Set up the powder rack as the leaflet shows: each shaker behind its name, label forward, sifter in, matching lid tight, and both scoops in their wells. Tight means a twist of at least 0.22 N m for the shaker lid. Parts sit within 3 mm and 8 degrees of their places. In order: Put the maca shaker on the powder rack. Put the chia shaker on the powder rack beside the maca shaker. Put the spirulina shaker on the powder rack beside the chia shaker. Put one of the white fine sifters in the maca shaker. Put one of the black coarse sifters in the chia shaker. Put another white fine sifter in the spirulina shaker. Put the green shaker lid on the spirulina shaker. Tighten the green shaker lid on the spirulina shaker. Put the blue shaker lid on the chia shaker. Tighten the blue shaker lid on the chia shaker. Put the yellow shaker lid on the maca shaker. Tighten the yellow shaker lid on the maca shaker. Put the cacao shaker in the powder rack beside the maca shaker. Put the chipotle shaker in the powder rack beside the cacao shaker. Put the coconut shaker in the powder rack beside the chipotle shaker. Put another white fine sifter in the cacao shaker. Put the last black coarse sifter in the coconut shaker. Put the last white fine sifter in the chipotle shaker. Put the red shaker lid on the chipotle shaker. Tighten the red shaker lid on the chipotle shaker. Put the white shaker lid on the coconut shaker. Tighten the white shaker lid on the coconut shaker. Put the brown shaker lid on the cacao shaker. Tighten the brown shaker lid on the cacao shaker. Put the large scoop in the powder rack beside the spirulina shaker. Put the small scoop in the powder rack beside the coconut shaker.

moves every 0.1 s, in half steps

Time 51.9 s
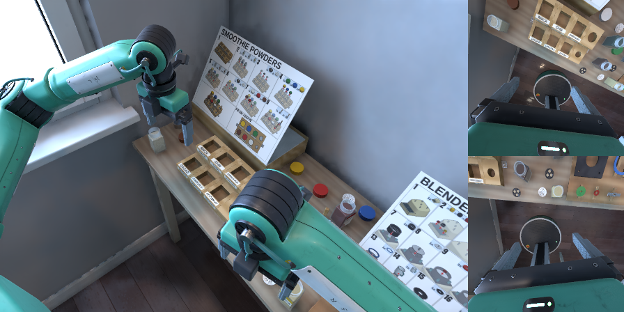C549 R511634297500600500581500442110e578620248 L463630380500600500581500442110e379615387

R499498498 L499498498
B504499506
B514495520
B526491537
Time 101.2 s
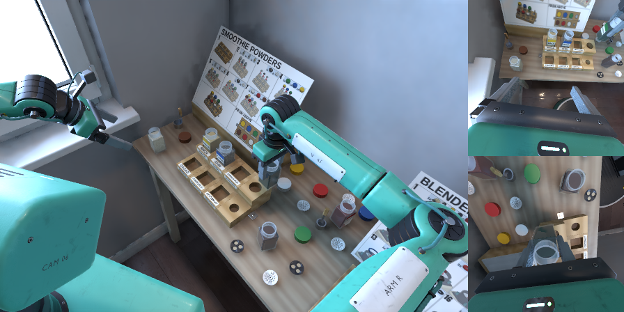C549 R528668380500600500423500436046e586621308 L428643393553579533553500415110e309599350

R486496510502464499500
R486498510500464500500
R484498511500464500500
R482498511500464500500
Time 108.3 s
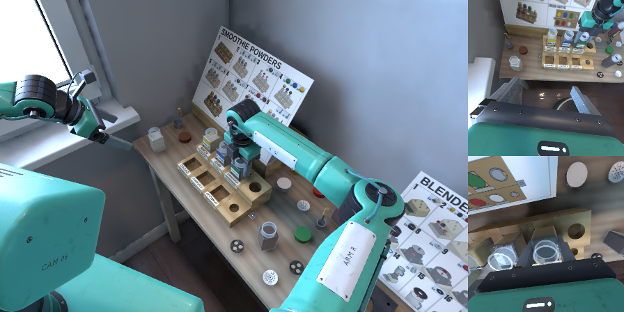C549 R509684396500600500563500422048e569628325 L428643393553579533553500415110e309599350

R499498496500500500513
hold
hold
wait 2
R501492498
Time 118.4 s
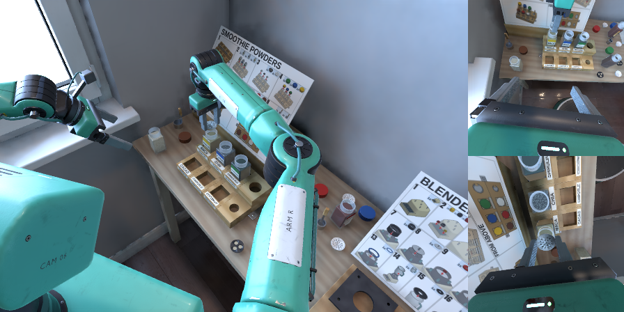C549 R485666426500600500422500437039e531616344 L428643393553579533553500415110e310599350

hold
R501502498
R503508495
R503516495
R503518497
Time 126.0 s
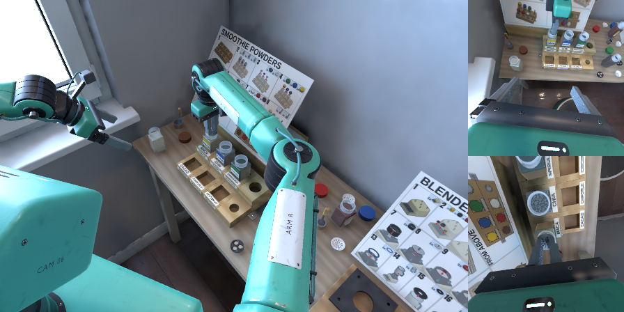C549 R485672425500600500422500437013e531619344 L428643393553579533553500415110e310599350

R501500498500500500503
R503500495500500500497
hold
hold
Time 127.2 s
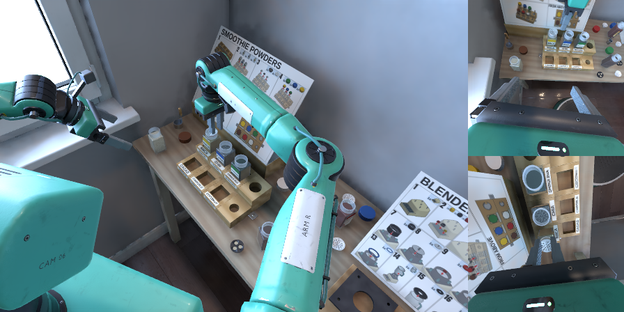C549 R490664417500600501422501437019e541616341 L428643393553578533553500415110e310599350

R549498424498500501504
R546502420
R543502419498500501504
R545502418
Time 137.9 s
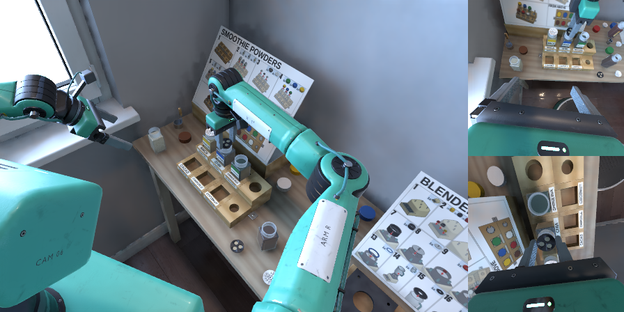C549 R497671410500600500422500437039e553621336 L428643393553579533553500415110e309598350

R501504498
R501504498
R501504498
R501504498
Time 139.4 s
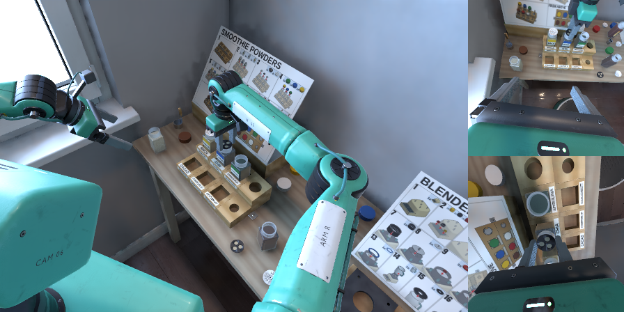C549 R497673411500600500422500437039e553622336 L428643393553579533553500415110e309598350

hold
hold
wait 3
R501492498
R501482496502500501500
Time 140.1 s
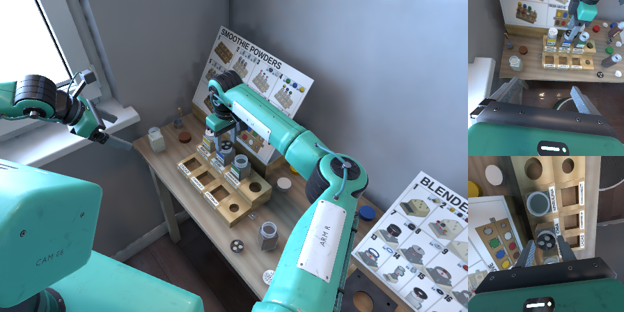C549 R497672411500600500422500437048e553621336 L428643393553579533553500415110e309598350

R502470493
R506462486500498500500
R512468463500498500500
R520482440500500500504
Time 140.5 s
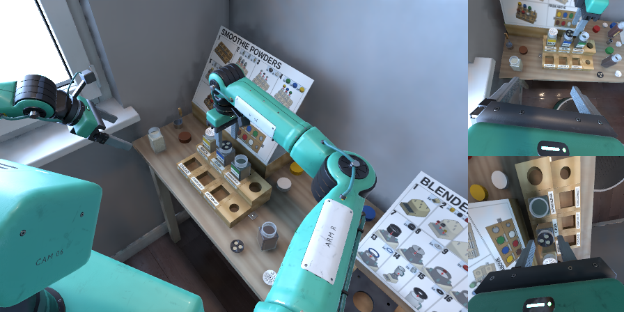C549 R498666407500600501423500437048e557618334 L428643393553578532553500415110e309598350

R528494423
R529502413
R530504410
R532502410
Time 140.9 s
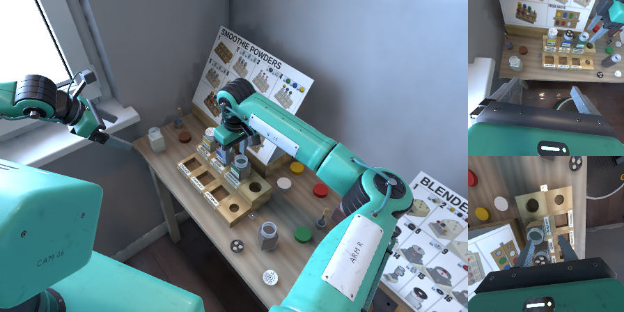C549 R503665392500600501422501437052e571620324 L428643393553579533553500415110e309598350

R530502410
R529504411
R529504411
R530506410
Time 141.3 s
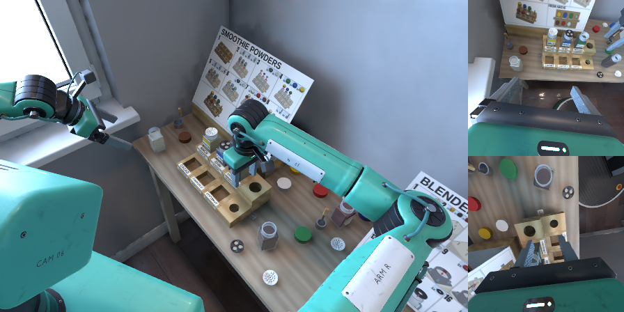C549 R511666370500600501422501437052e583621312 L428643393553578532553500415110e309598350

R530506410
R529504411
R530504410
R531506412500500500504
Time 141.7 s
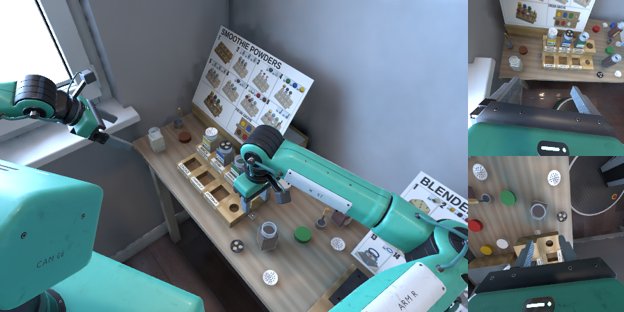C549 R517667351500600501422501437052e593623297 L428643393553578532553500415110e309598350

R532512414
R529518419
R527528421498500501500
R525538426
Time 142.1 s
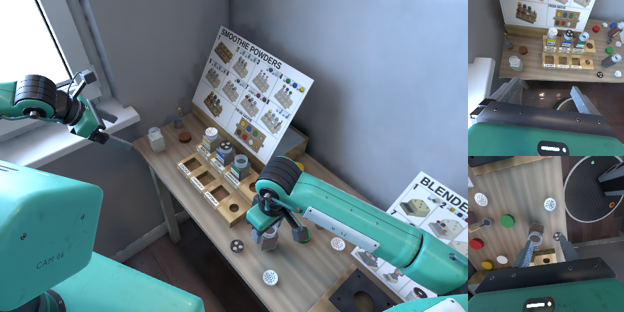C549 R524672333500600501422501437056e600624281 L428643393553579533553500415110e309598350

R520552440
R514562454498500501503e511518451
R509564466
R507562473500500500497
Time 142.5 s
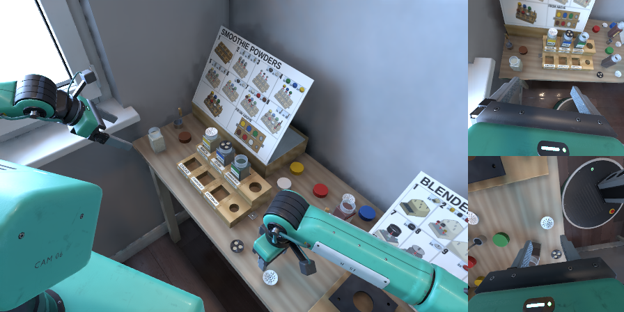C549 R527685323499600500422500437059e603629269 L428643393553579533553500415110e309597350

R507558481
R505552488
R504546493
R501540496
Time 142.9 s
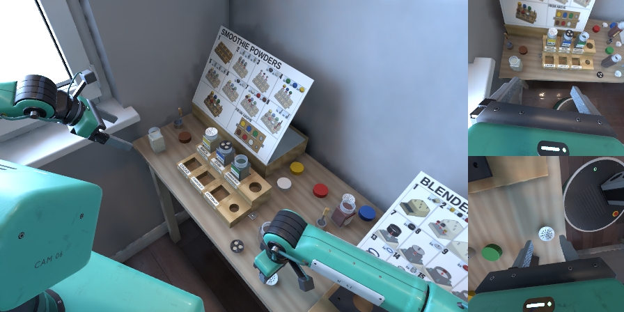C549 R528697320499600500422500437056e603634265 L428643393553579533553500415110e309598350

R499534498
R499530498500500500503
R501524498
R499518496502500499497
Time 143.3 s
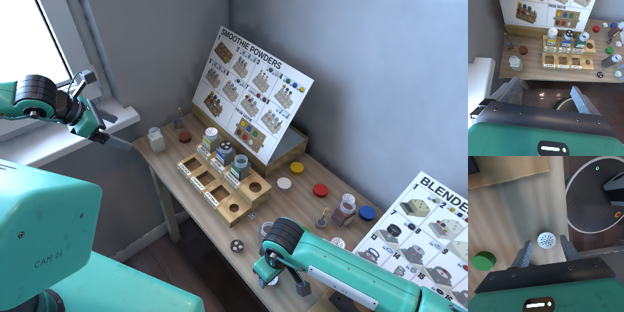C549 R528704320499600500422500437059e602637265 L428643393553579533553500415110e309598350

R499512496
R499508496
R500502500500500500500
hold
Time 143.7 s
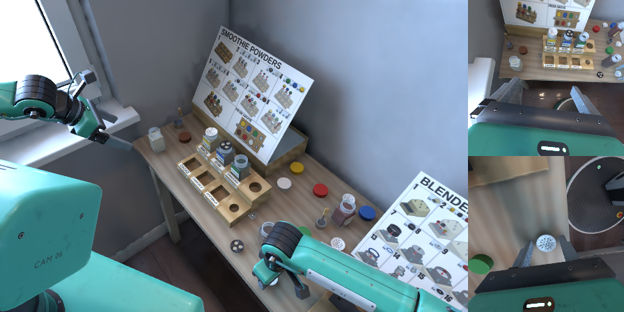C549 R528706319500600501423500437056e602638264 L428643393553579533553500415110e309598350

R499498498
R499500498500500500503
hold
R499496498
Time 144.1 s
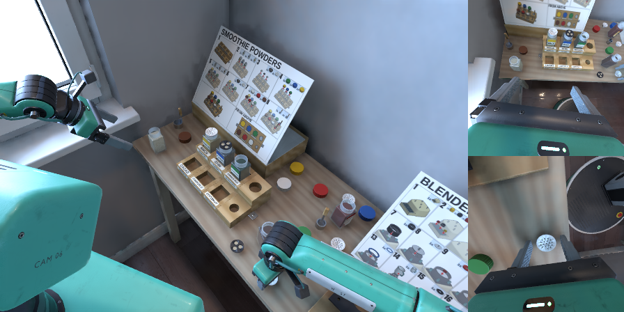C549 R528706320500600500423500437059e602638265 L428643393553579533553500415110e309598350

R499494498500500500497
hold
R499498498500500500497
hold
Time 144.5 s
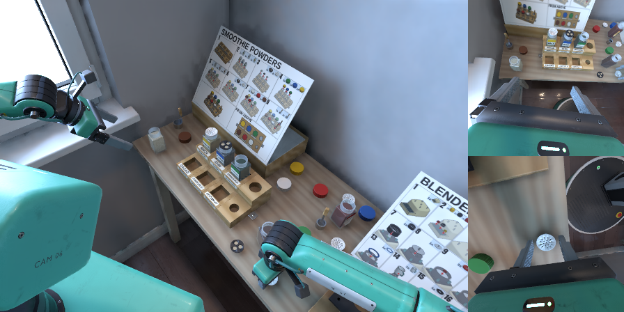C549 R528706320500600500423500437053e602638265 L428643393553579533553500415110e309598350

R499500498500500500497
hold
R499500498500500500497
hold
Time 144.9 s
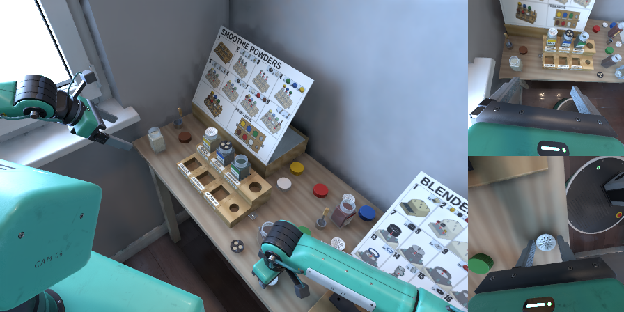C549 R528706320500600500423500437047e602638265 L428643393553579533553500415110e309598350

R501498498502500499497
hold
R499498498500500500497
hold
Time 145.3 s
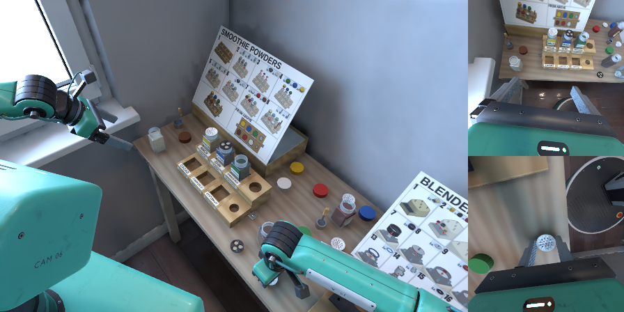C549 R528706319500600501423500437041e602638264 L428643393553579533553500415110e309598350

R500498500500500500497
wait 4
R499500498
hold
R498500499
hold
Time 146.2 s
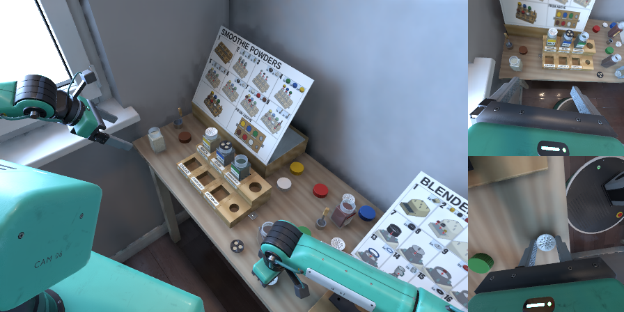C549 R528706320500600501423500437039e602638265 L428643393553579533553500415110e309598350

hold
hold
R499494498
R499484498
R499470498e505482503
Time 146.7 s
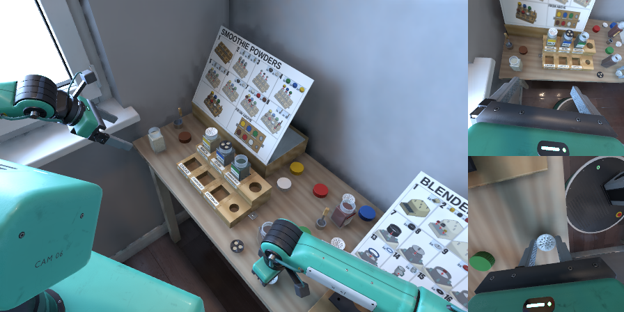C549 R528703320500600501423500437039e602638265 L428643393553579533553500415110e309598350

R499458498
R502442499
R502430499
R499418498
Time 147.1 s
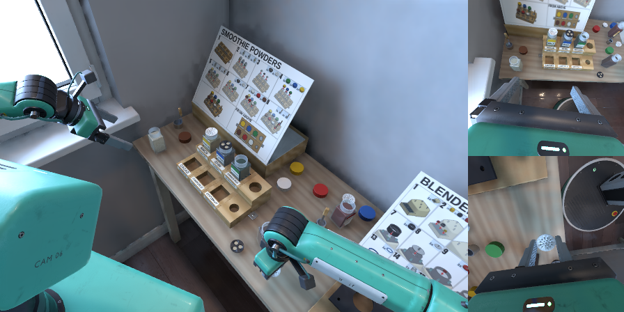C549 R528690320500600501422500437039e603632265 L428643393553579533553500415110e309598350

R496410501
R493410512e502458529
R491416527
R488434551
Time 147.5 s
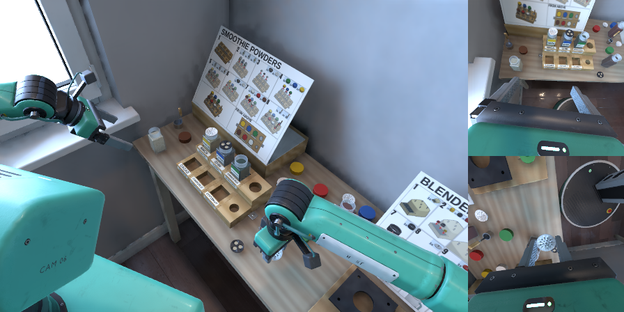C549 R527673323500600501423500437039e604623271 L428643393553579533553500415110e309599350

R483456571
R479476581
R480486583
R478492583500500500500
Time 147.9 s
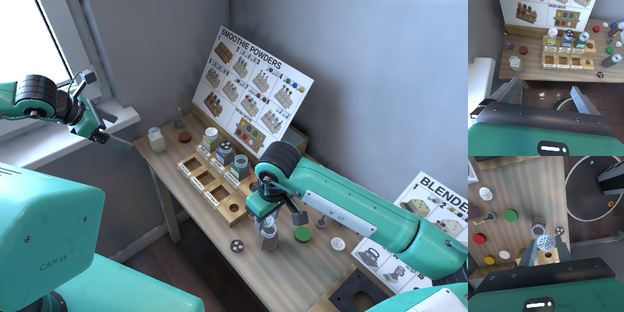C549 R522666343500600500423500437039e598622287 L428643393553579533553500415110e309599350

R478494581
R478496583
R479496585
R477496588
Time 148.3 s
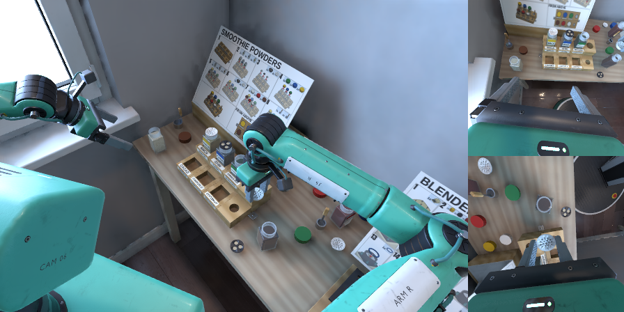C549 R518665359500600499423499437039e590622302 L428643393553579533553500415110e309599350

R477496586
R478496581e456490556
R480496574
R484494567
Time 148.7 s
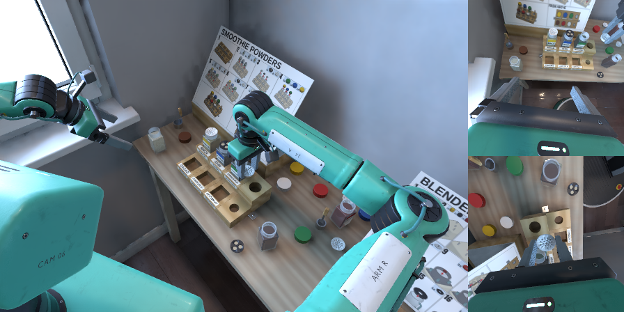C549 R512665380500600499423499437039e580620315 L428643393553579533553500415110e309598350

R487494562
R489496555
R490502546
R492508538
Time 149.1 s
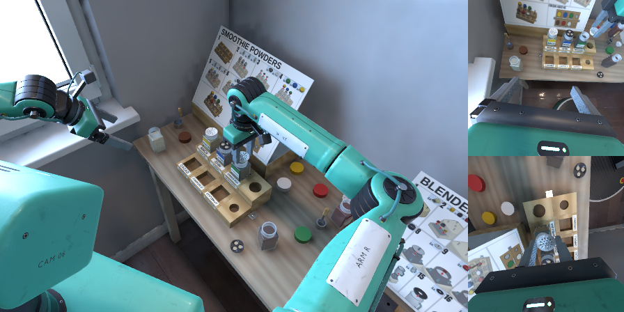C549 R509665392500600500423500437039e572619323 L428643393553579533553500415110e309598350

R496514528
R498518515
R500518506
R501514502
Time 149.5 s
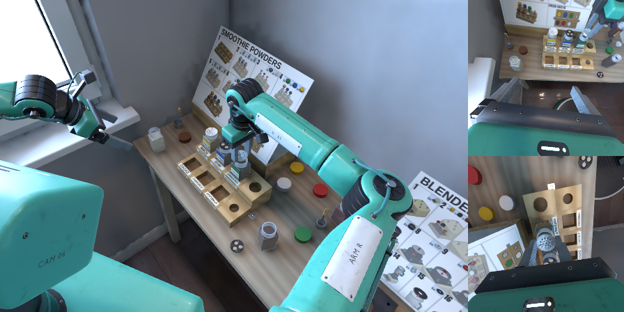C549 R509669396500600500423500437039e569621325 L428643393553579533553500415110e309598350

R500510500
hold
hold
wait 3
R503498495
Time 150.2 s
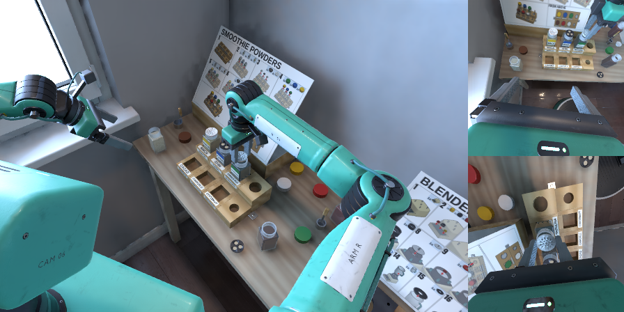C549 R508670396500600500423500437039e569622325 L428643393553579533553500415110e309598350

hold
hold
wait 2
R501500498
R504502499
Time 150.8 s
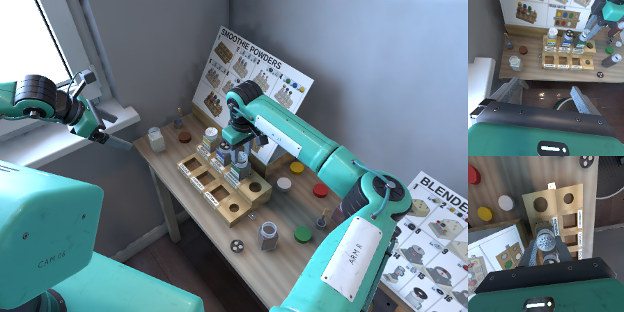C549 R509670396500600500423500437039e569622325 L428643393553579533553500415110e309598350

R504504499
R501504498
R501504498
R501504498
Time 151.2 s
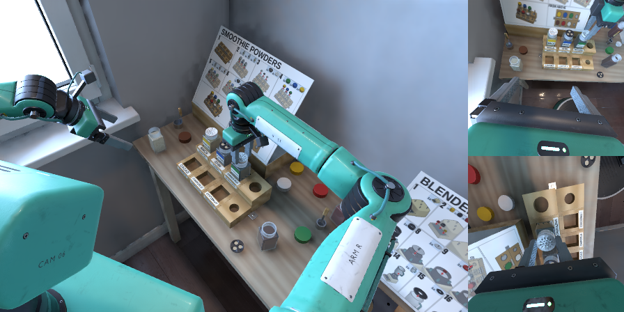C549 R509671396500600500423500437039e569622325 L428643393553579533553500415110e309598350

R501504498
R501504498
R501504498
R501504498
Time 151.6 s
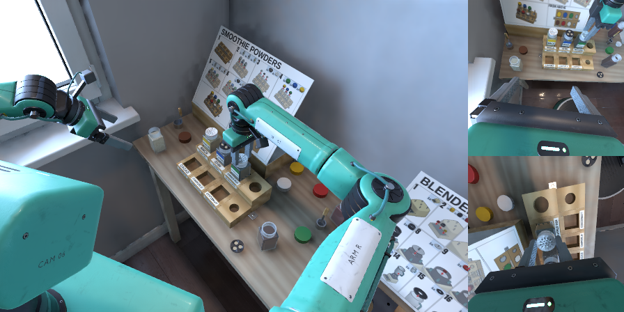C549 R509672396500600500423500437039e569623325 L428643393553579533553500415110e309598350

R501504498
R501504498
R501498498
hold
hold
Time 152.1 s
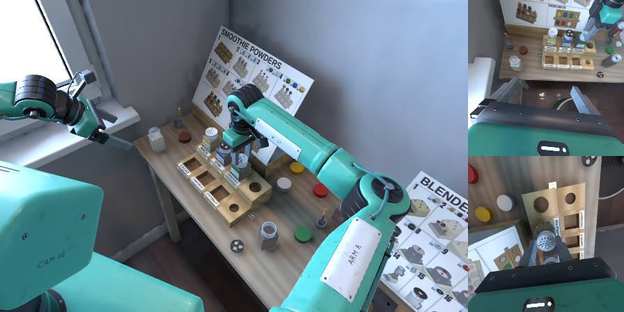C549 R509673396500600500423500437039e569623325 L428643393553579533553500415110e309598350

hold
hold
hold
R501498498500500500509
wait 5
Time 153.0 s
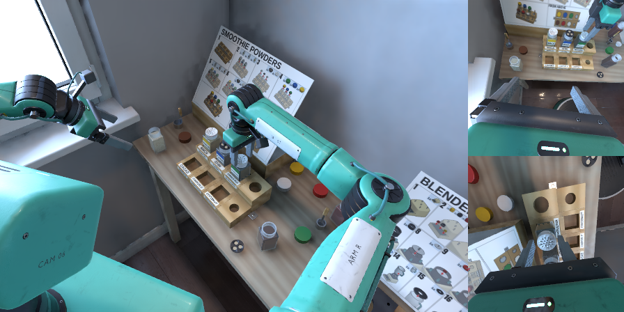C549 R509673396500600500423500437048e569623325 L428643393553579533553500415110e309598350

R501490498500498500500
R501482496500494500500
R501472496500488500500
R506466492500484500504
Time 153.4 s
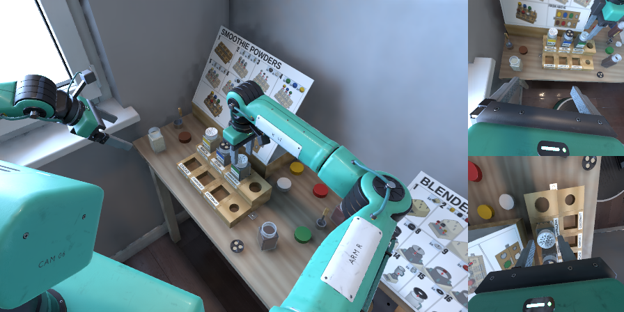C549 R509669396500600500426500433048e569621325 L428643393553579533553500415110e309598350

R513474486502478499500
R519484478500470500500
R526494474500466500500
R527502471500464500500
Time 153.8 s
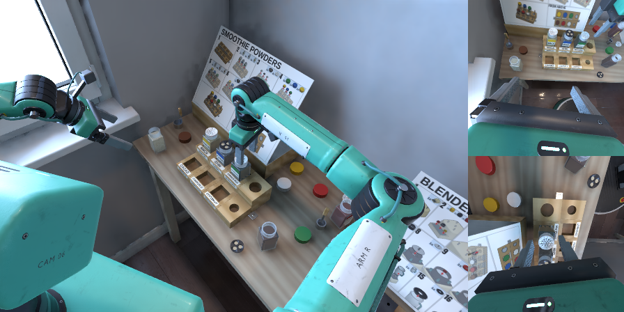C549 R513665392500600500442500419052e573619322 L428643393553579533553500415110e309598350

R527504469500464500500
R527502469500464500500
R527502471500464500500
R529502471498462501505
